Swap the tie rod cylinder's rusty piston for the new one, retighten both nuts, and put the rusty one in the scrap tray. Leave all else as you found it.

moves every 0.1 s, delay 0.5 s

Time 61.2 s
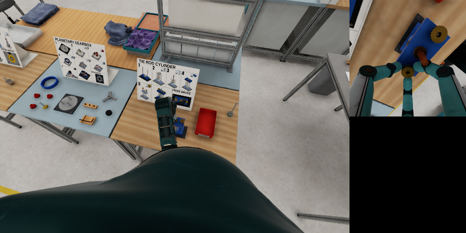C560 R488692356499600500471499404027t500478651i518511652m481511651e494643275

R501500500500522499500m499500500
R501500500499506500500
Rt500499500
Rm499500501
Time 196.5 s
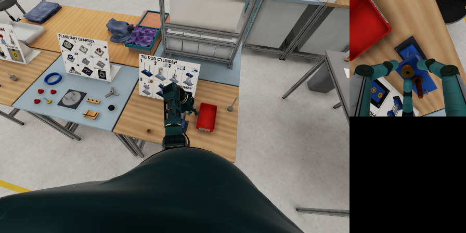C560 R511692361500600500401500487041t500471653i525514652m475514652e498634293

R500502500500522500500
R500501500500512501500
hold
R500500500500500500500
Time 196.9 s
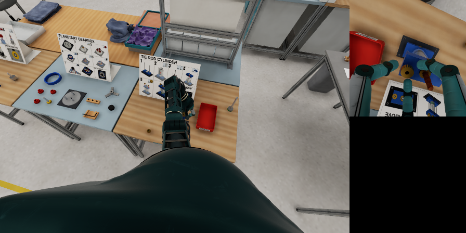C560 R511692361500600500412500548042t500471653i525514652m475515653e498625305

hold
hold
Rt500503500i498499501m503498500
Rt500509500i493496501m508495500
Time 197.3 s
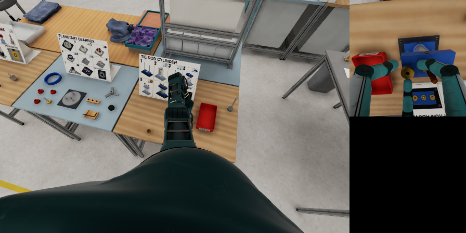C560 R511693361500600500436500577042t500471653i525514652m475515653e500617311

Rt500512500i490494500m511493500
Rt500502500i497498499m504498499
Rt500508497i489493495m511493495
Rt500515493i482490490m518489489
R500500500500496500500t500517492i479488488m521488488
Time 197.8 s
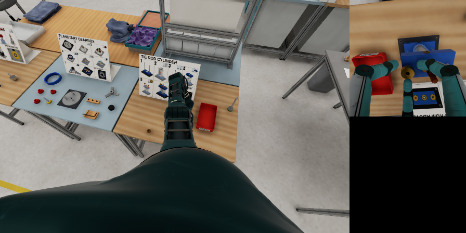C560 R511693361500600500435500576040t500472653i524514653m476514653e500617311

R500499500500477500500i481489489
R500499500500457500500t500512494i484491491m516491491
R500498500500447500500t500513494m516491491
R500498500501445500500t500515493i481489489m519489489
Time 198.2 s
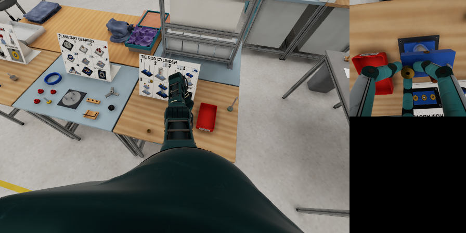C560 R511693361500600500435500576022t500480652i517510652m484509652e500617312

R500498500501445500500t500517492i479488488m521488487
R500498500500449499500t500518491i478487486m522487486
R500498500500468499500
R500498500501488500500t500517491
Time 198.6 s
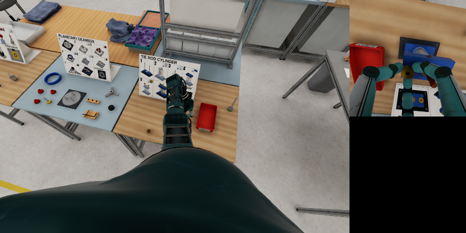C560 R511693361499600500414500551020t500482652i516509651m485509652e498624305

hold
hold
Rt500513494i483490490m517490490
Rt500505498i494497497m506497497
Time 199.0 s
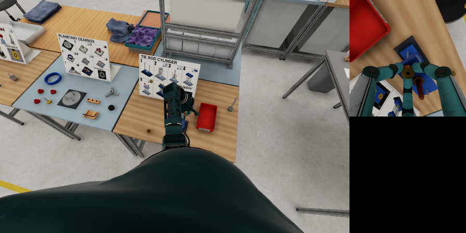C560 R511693361500600499405500468020t500482652i516509651m485509652e498636290

Rt500499500i501500500m499500500
Rt500499500m499501500
Rt500498500i501501500m499501500
Rt500498500i501501500m498501500
Rt500494500i504502500m495503500
Rt500493500i507504500m493504500
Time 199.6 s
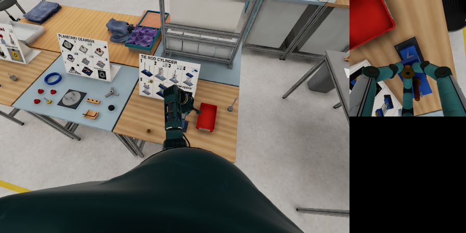C560 R511693361500600500407500463021t500481652i517510652m484509652e498637289

Rt500494500
Rt500496500i504502500m496502500
Rm498501500
hold
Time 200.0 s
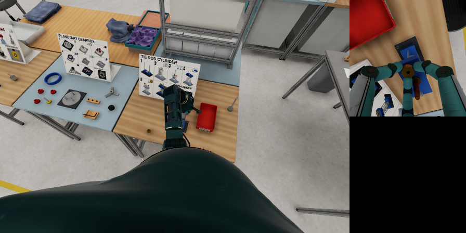C560 R511692362500600500407500463026t500479652i519511652m483510652e498637289

R500500499500501500500
R500499499500508500500
R500499500500517500500
R500500501500528500500
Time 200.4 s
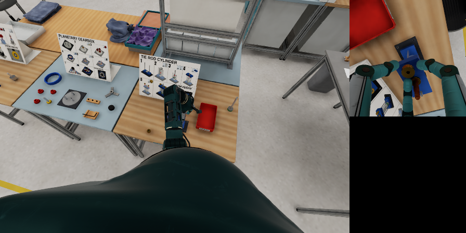C560 R511692362500600500407500463041t500471652i525514652m476514652e498637289

R500500501500537500500m499500500
R500499501499541500500
R500499500499542500500
R500499500500543500500
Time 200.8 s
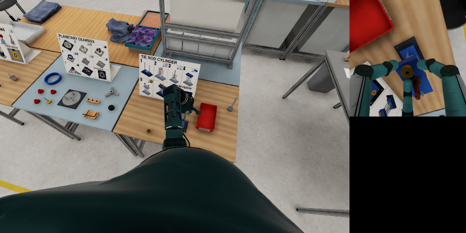C560 R511692361500600500403500475042t500471652i525515652m475514652e498636291

R501500500500541500500
R501501500500533500500
R501502500500522500500
R500502500500511500500
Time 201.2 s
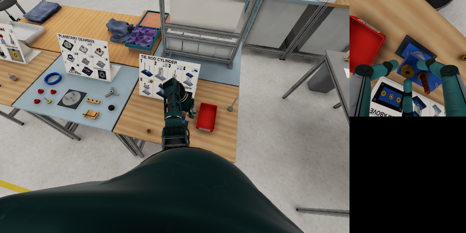C560 R511692361500600500403500526042t500471652i525515652m475515652e497630299

hold
hold
hold
Rt500505500i496498500m504498500
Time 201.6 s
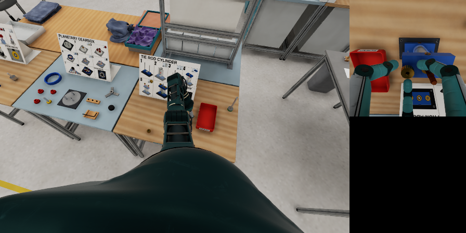C560 R511693361500600501433500574042t500471652i525515652m475515652e500618310

Rt500511500i491495500m509495500
Rt500511500i490494500m510494500
Rt500502500i498499500m502499500
Rt500505498i493496497m507496497
Rt500511494i486492492m514492492
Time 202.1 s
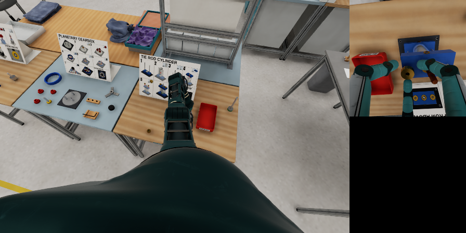C560 R511693361500600501435500576041t500472652i525514652m475514652e500617311

Rt500520491i477486486m523486486
Rt500519491
R500499500500488500500
R500499501500466501500
R500498501500451500500
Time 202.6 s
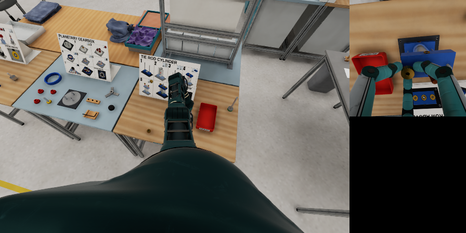C560 R511693361500600501435500576024t500480652i518510652m482510652e500617311

R500498500500446500500
R499498500501445500500
R500497500501444500500
R500497500501457499500
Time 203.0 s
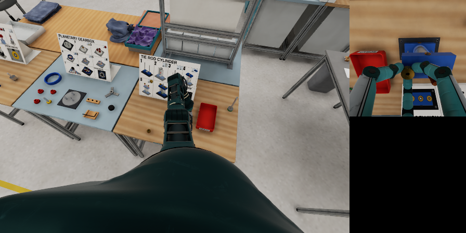C560 R511693361500600500425500566019t500482652i515509651m485509651e499619310

R500497500501480499500
hold
hold
R500497500500500500500t500513494i483490491m517491491
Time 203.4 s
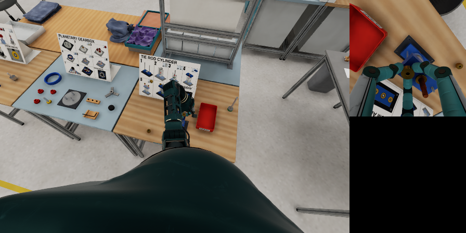C560 R511693361499600500402499481019t500482652i516509651m485509651e498635292

Rt500505498i494497497m506497497
Rt500499500i501500500m499500500
Rt500499500
Rt500498499i501501499m499501499
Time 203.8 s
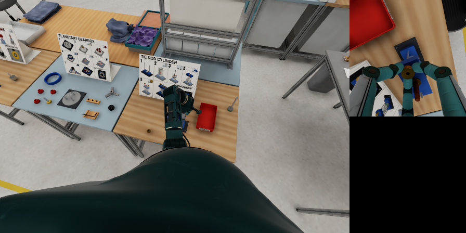C560 R511693361500600500407500464019t500482652i516509651m484509651e498637288

Rt500498499i501501499m498501499
Rt500494500i504502500m495503500
Rt500492501i507504501m493504501
hold
hold
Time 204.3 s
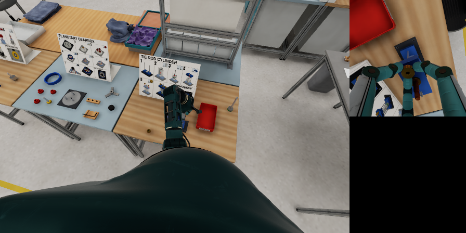C560 R511692361500600500407500464024t500480652i518510652m483510652e498637289

R500500499500501500500t500498500m498501501
R500500499500508500500
R500499500500516500500
R500499501500528500500
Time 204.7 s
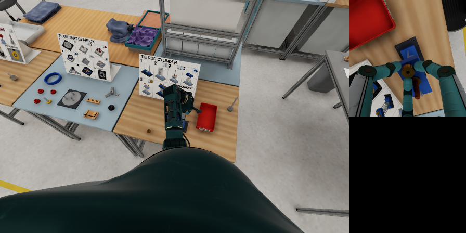C560 R511692361500600500407500464033t500475652i521512652m479512651e498637289

R500500500500537500500
R500500501500541500500
R500500501500543500500
R500499500500543500500
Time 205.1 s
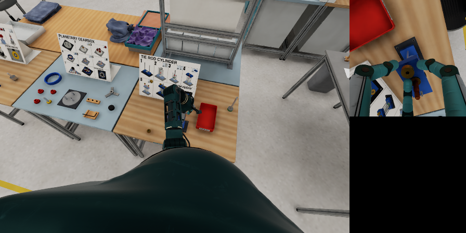C560 R511692361500600500404500472042t500471652i525514652m475514653e498636291

R501499500499541500500
R501501500499532500500
R500502500500522500500
R500502500500511501500
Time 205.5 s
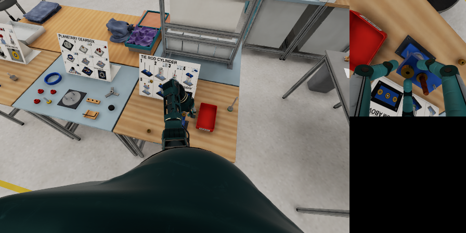C560 R511692361500600501402500518042t500471652i525514652m475514653e497630298

hold
R500500500500500500500
hold
hold
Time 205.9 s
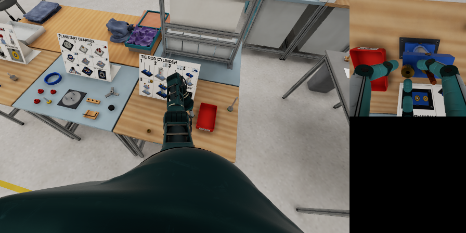C560 R511693361501600500431500572042t500471652i525514652m475514653e499618311

Rt500502500i498499500m503498500
Rt500508500i493496500m508496500
Rt500512500i490494500m511494500
Rt500509500i493496500m504498500
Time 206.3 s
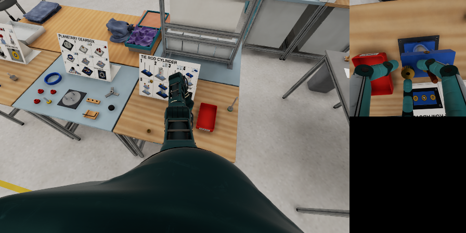C560 R511693361500600500435500576042t500471652i525514652m475514653e500617312

Rt500505498i493496497m508495497
Rt500510495i485492492m516491491
Rt500515492i479488488m522487487
Rt500512494i484491491m517490490
R500499499500497500500i484491491
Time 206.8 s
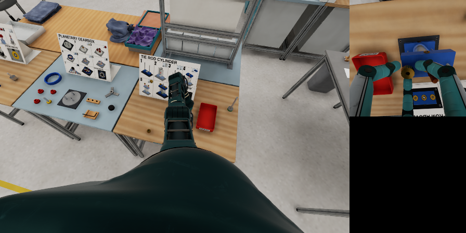C560 R511693361500600500435500576025t500480652i518511653m482510653e500617312

R500499500500477500500t500512494
R500499500500456500500
R500498500501447500500
R500498500501445500500t500514493i482489489m518489489
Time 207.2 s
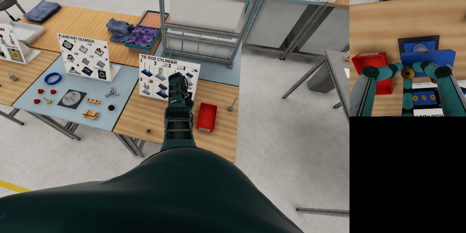C560 R511693361500600500435500576021t500481652i516509652m484509652e500617311

R500498500500445500500t500516492i480488487m520488487
R500497500500449499500t500517491i478487486m522487486
R500497499501468499500
hold
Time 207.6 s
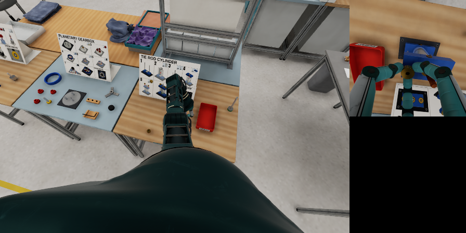C560 R511693361499600500409500542020t500481651i516509652m485509652e498627302

R500497500500498500500
R500497500500500500500
Rt500513494i483490490m517490490
Rt500504498i494496497m506496497
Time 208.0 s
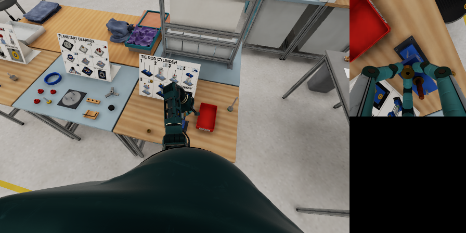C560 R511693361500600499405500467020t500482651i516509652m485509652e498637289

Rt500499500i501500500m499500500
Rt500499500
Rt500498500i501501500m499501500
Rt500498500i501501500m498501500
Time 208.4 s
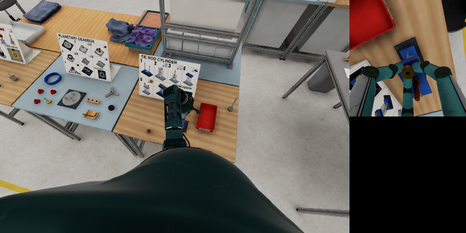C560 R511693361500600500407500463020t500482651i516509652m485509652e498637288

Rt500494500i505503499m494504499
Rt500493501i507504500m492504500
Ri506503500
Rt500496501
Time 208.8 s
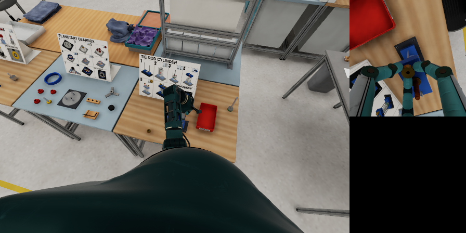C560 R511692362500600500407500464024t500480652i518511653m483510652e498637289

R500500499500501500500t500498500
R500500499500508500500
R500500500500516500500
R500500501500528500500
